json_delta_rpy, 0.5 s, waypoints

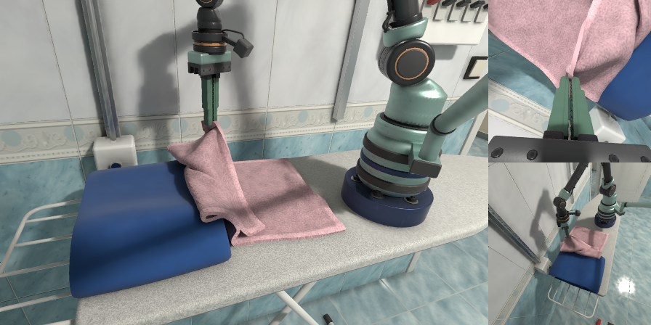R 377 106 1032, 0 0 -100, 28 96 0, 2. Camera 69 610 1244, 36 -81 -47, -90 -43 5

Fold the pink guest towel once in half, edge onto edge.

{"arm": {"position": {"x": -38.2, "y": -69.8, "z": -35.5}, "rotation": {"roll": 0.1, "pitch": 0.3, "yaw": -20.0}, "grip": 0.01}}
